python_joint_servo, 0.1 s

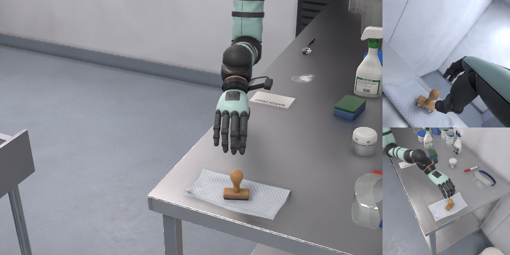R joints -16 9 107 -6 -53 3, 557 201 124, 39 15 -91, 85 31 42, 58, tips 15 10 124, 24 83 125, 5 83 125, -14 83 122, -36 84 110. Torso joints 380. Base. Camera 1666 658 861, -77 -40 -50, -45 89 -2
arm.servo_j([-0.286, 0.151, 1.862, -0.099, -0.933, 0.054])
arm.gripper.move(0.058)
arm.move_thumb(0.015, 0.010, 0.124)
arm.move_index(0.024, 0.083, 0.125)
arm.move_middle(0.005, 0.083, 0.125)
arm.move_ring(-0.014, 0.083, 0.122)
arm.move_little(-0.036, 0.084, 0.110)
torso.move(0.380)
base.move(0.000, 0.000, 0.000)

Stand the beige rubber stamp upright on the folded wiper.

arm.servo_j([-0.273, 0.136, 2.007, -0.147, -1.064, 0.097])
arm.move_index(0.024, 0.084, 0.126)
arm.move_ring(-0.014, 0.084, 0.122)
arm.move_little(-0.035, 0.084, 0.110)
